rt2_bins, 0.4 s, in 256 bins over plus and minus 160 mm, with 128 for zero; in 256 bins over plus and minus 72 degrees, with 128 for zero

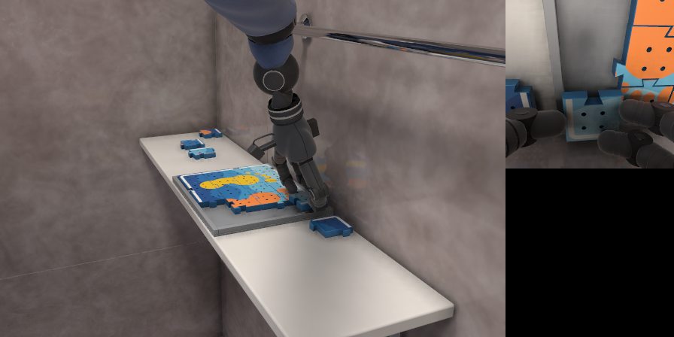R 834 -283 32, 32 10 -94, 4 99 12, 37, tips 0 -33 159, 15 35 162, -15 18 159. Base. Camera 393 -1073 403, 36 87 -33, 92 -38 0

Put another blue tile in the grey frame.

0 129 128 124 128 128 128 218 128 128 128 128 128 128 128 128 128 128 128 128
